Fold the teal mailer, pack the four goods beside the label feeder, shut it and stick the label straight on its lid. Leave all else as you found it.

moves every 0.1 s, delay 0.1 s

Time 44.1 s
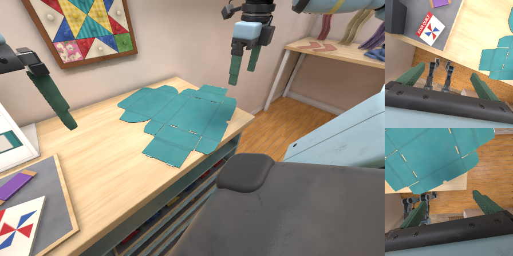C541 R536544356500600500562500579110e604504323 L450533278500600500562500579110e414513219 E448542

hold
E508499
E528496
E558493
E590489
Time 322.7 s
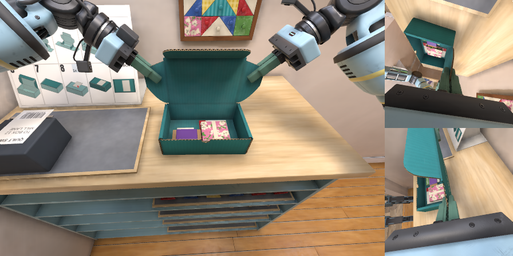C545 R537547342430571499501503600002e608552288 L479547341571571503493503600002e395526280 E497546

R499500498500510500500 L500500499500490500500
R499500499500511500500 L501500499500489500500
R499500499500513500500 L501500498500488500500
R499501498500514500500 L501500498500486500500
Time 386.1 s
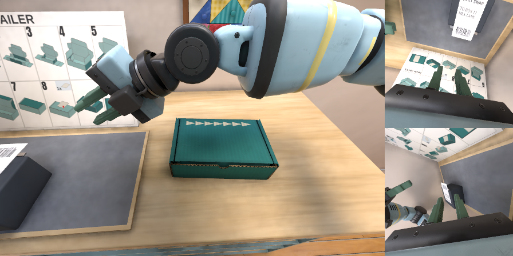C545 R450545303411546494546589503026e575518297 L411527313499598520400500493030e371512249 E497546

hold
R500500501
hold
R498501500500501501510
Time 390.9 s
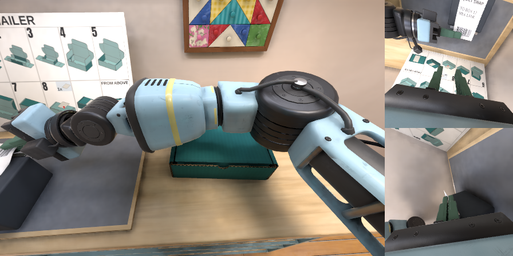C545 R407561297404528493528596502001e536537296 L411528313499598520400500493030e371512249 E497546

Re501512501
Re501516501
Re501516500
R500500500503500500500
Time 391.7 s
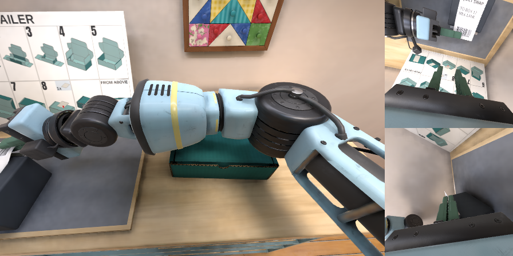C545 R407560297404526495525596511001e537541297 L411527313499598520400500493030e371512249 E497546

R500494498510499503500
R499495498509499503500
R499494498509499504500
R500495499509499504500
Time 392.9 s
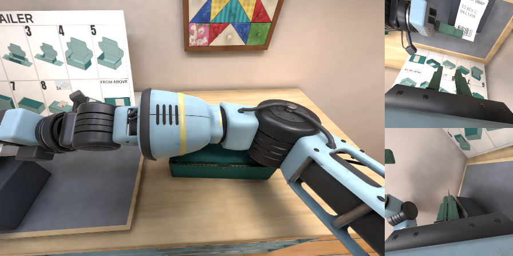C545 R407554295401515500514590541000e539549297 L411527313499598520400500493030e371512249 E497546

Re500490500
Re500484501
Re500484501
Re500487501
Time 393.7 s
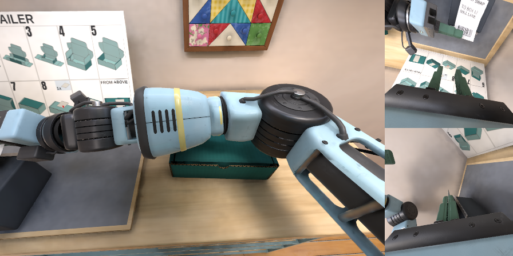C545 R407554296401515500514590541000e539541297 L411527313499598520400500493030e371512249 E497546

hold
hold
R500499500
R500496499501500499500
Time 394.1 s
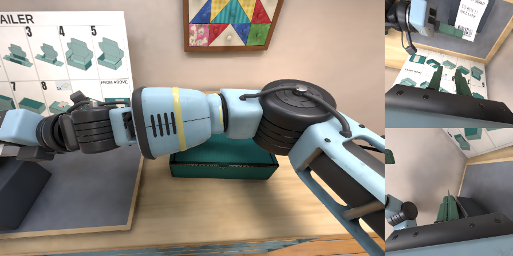C545 R407554296401515500514590541000e538541297 L411527313499598520400500493030e371512249 E497546

R500495499
R499495498
R499495499
R500494499
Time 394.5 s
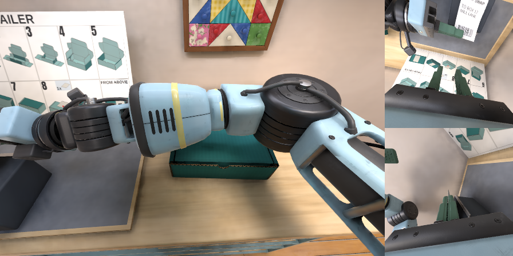C545 R407553295401516500515590542000e538538297 L411527313499598520400500493030e371512249 E497546

R500494499500501499500
R500494498
R500494498
R500495499
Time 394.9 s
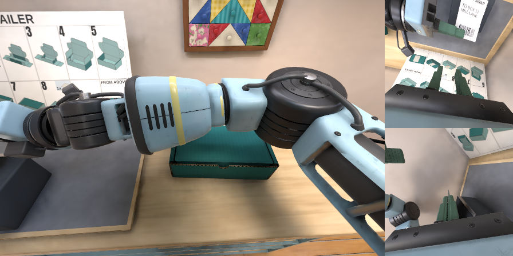C545 R407550295401517501516590542000e538536297 L411527313499598520400500493030e371512249 E497546

R500495500
R500494499
R500494499500500499500
R500496500
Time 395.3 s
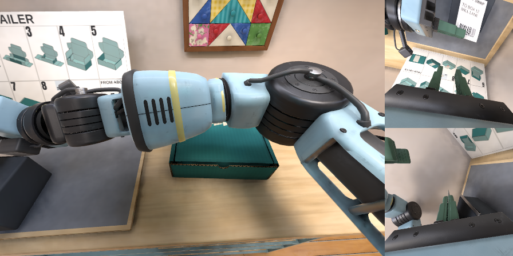C545 R407548294401517501516590541000e538533297 L411527313499598520400500493030e371512249 E497546

hold
hold
hold
R500498499
R500495499499500500500
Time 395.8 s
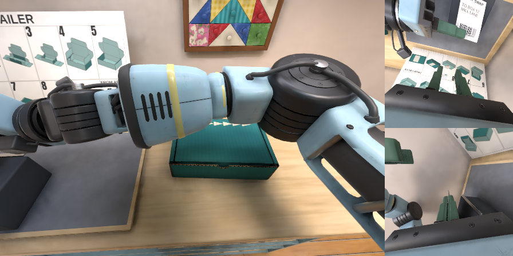C545 R407547294402518501517589541000e538531296 L411527313499598520400500493030e371512249 E497546

R501494499498500500500
R501494499498500500500
R501494499498500501500
R501494500497500500500
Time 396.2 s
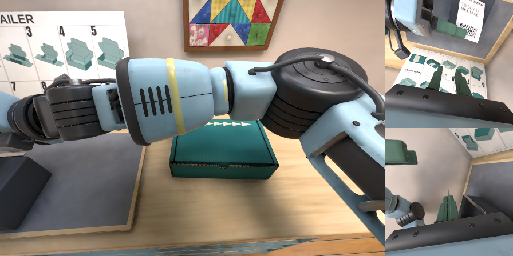C545 R407545294402518501517590539000e538529296 L411527313499598520400500493030e371512249 E497546

R501495501497500500500
R501494501496500500500
R501495501496501500500
R501494501496501500500
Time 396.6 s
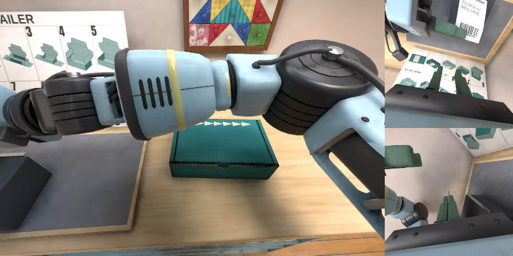C545 R408542294402518500516592535000e539527296 L411527313499598520400500493030e371512249 E497546

R501494501496500500500
R502495502496500499500
R503495501495500499500
R503495501495500500500
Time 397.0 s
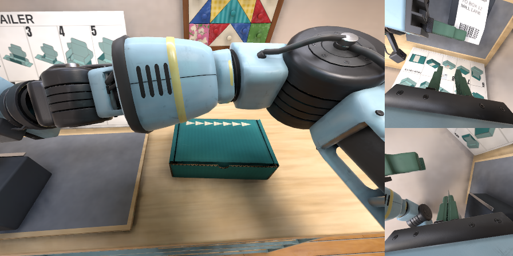C545 R408540294402518499517594529000e539523295 L411527313499598520400500493030e371512249 E497546

R503496501495499500500
R503496502496499500500
R502495502496500500500
hold
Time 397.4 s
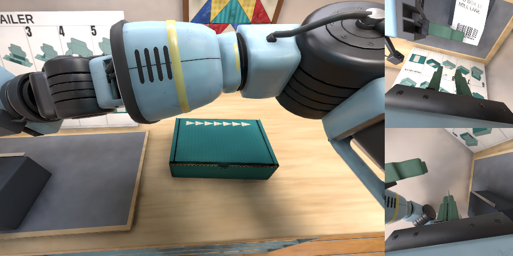C545 R410538295402518497517596523000e540518294 L411527313499598520400500493030e371512249 E497546

R501499500
hold
R500500500
hold
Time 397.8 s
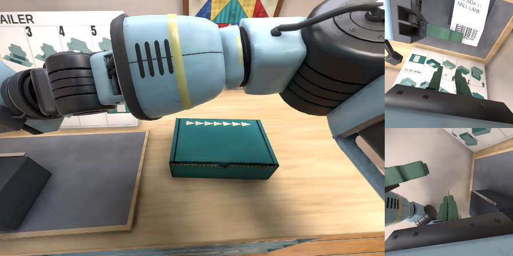C545 R410537295402518497517596520000e541517294 L411527313499598520400500493030e371512249 E497546

hold
hold
R500500499
hold
hold
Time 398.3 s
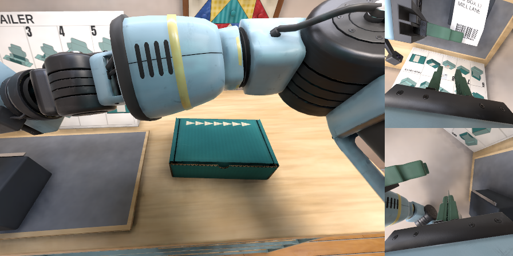C545 R410537295402518497517596521000e540517294 L411527313499598520400500493030e371512249 E497546

R502500501
R517499503498500499500
R532499506496500499500
R540499508496500499500
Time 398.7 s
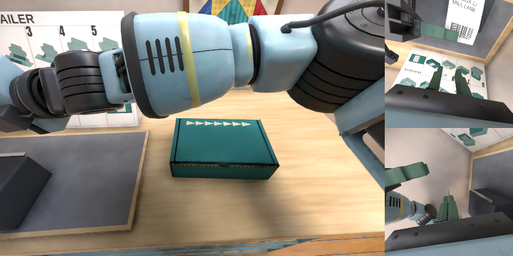C545 R415537296402519497518597519000e543516294 L411527313499598520400500493030e371512249 E497546

R539501507496500498500
R538501507496500498500
R538500507496500499500
R538500510496501500500
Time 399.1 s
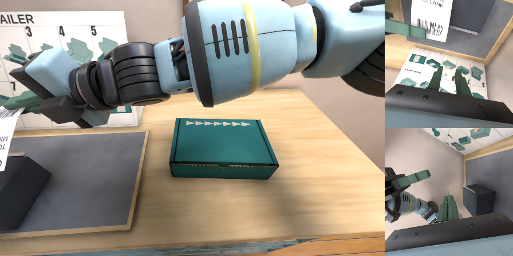C545 R432537299402521496520597513000e559511296 L411527313499598520400500493030e371512249 E497546

R537501514497502500500
R536501515498502500500e531490493
R536500515498502500500
R537501515498502500500e529490490
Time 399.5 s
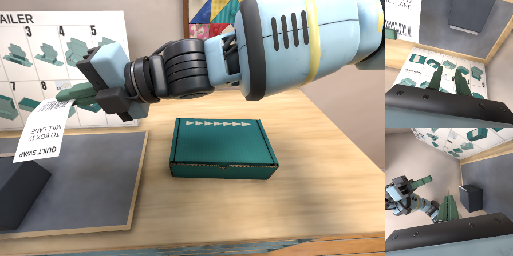C545 R448537305402520498520598508000e574507294 L411527313499598520400500493030e371512249 E497546

R537501516497502500500
R537502515497502500500
R536502513498502500500
R535503514498502500500
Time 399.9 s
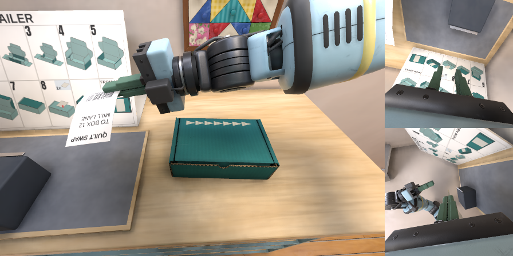C545 R464537312402520501520598504000e586503289 L411527313499598520400500493030e371512249 E497546

R532502514498501500500
R520501509498501500500
hold
R500501500500500500500
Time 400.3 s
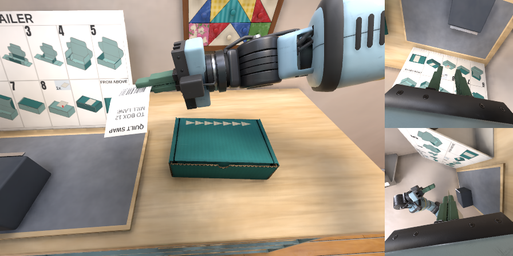C545 R475538316402519502519598501000e594500284 L411527313499598520400500493030e371512249 E497546

hold
R503500501
R516502502499500501500
R531505502498500502500e526509493
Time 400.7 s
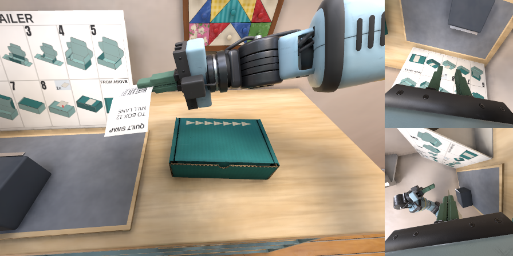C545 R476538316402519502519598501000e595501284 L411527313499598520400500493030e371512249 E497546

R539506502497500502500
R540506501497500503500e533513488
R537506501497500502500e532516487
R537506501498500502500
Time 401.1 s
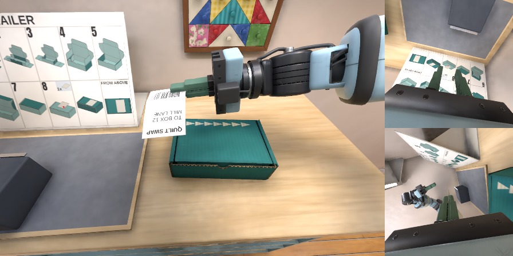C545 R492541317401515502515599497000e607505280 L411528313499598520400500493030e371512250 E497546

R538506501498500502500e528514484
R538505501497500503500e527517484
R537507502497500502500e525517484
R536507502497500502500e523518483
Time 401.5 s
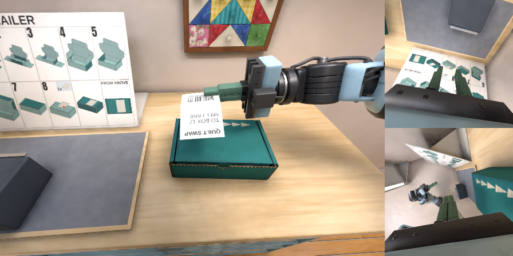C545 R508544318401512501512599493000e620512273 L411528313499598520400500493030e371512249 E497546

R537506502497500502500
R536507501497500502500e520517482
R522503500
R508502500
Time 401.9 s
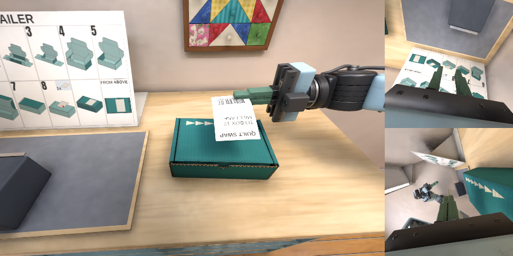C545 R524546318400509501509599489000e630519265 L411527313499598520400500493030e371512249 E497546

hold
hold
R499505500501500501500
R499511501502500502500
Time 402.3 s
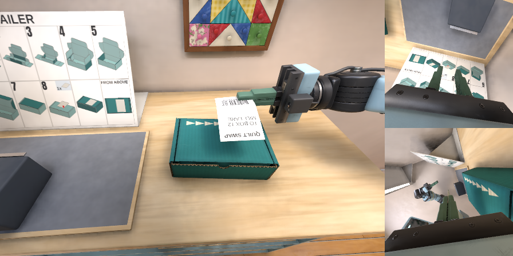C545 R524546318400509501509599489000e631520264 L411527313499598520400500493030e371512249 E497546

R500514501503500503500
R501514500503501503500
R501514499502501502500
R500513499502501502500
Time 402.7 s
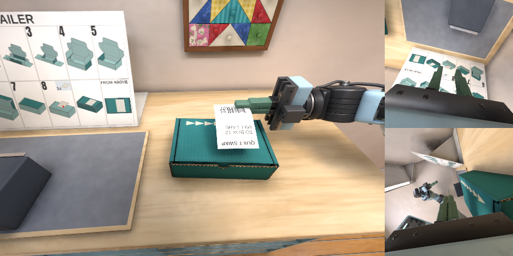C545 R524552318400505502505600493000e631525266 L411527313499598520400500493030e371512249 E497546

R500513500503501503500
R500512500
R500507500501500501500
hold
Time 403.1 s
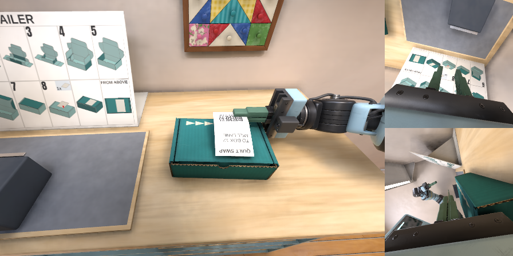C545 R524558318400502503502600496000e632530266 L411527313499598520400500493030e371512249 E497546

hold
hold
R500501499 L521503497499501500497
R500501498 L542506495499502500500
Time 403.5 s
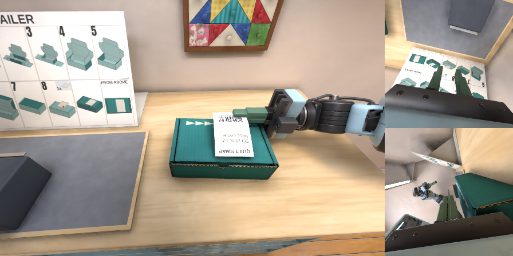C545 R524558318400502503502600496000e632530267 L412527313499598520400500493030e371512249 E497546

L552506494498503500497
R500501499 L552505494498503500500e520487519
R499502499 L551506493498502500500
L551506493499502500500
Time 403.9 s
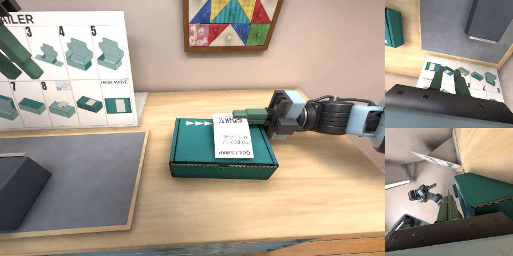C545 R524558318400502503502600496000e632530266 L434530310499598517400500497026e378508257 E497546

R500501500 L551506493498503500500
R500502500 L552506493498503499500
R500503500 L552506494498502499500e531488519
R500503500 L552506494498502500500
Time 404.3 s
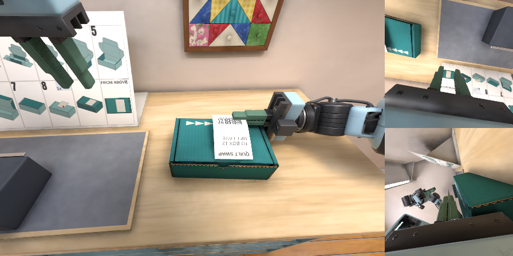C545 R524559318400502503502600496000e632531267 L456533307500599515400500501026e389504266 E497546

R500502500 L548509493498502500500
R500502500 L543513492498501499500
L539515491498500499500
L539516490497500500500
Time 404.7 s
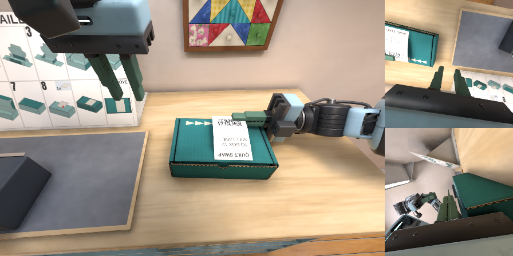C545 R524560318400502503502600496000e632531267 L476537304500599512400500502026e403500274 E497546

L541516491497500500500
L542515492497500500500e534498511
L541514492497500500500
L541514490497500500500
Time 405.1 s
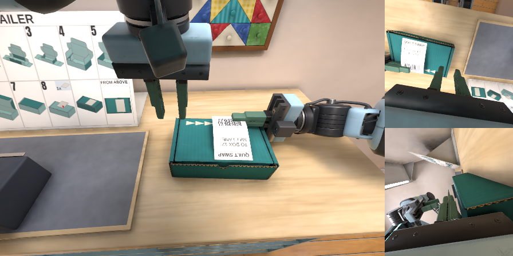C545 R524560318400502503502600496000e632531267 L494544300499600507400499503026e417500280 E497546

L540514490498500499500
L538515490498500499500
L533517493498500500500
L528520496497500500500
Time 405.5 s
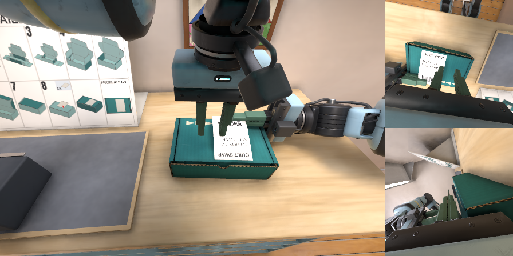C545 R524560317400502503502600496000e632531267 L511550296500600503400500503026e433501284 E497546

L526522497
L524520498498500499500
L515512498
L505504499
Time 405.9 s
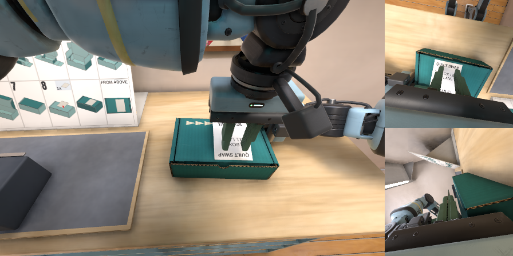C545 R524560317400502503502600496000e632531267 L522559295500600500400500502026e444505286 E497546

hold
hold
hold
hold
hold
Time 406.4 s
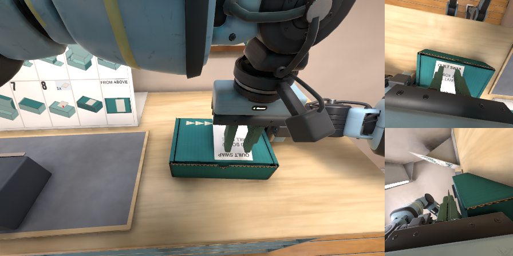C545 R524560318400502503502600496000e632531267 L522559295500600500400500502026e445506286 E497546

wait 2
L500503500
L500506501
L499508501
L499508501
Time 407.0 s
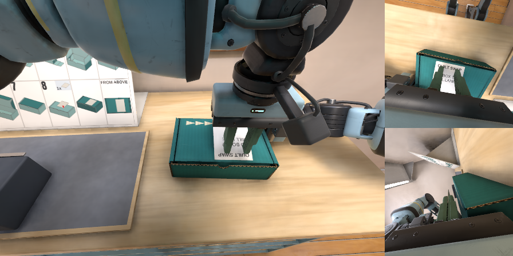C545 R524560318400502503502600496000e632531267 L522561295500600500400500502026e445507287 E497546

L500507501
L500505500
L500504500
L500504500
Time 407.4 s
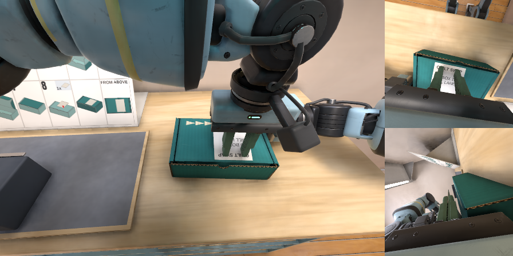C545 R524560318400502503502600496000e632531267 L522563295500600500400500502026e445508287 E497546

hold
hold
hold
L500501500
L500502500
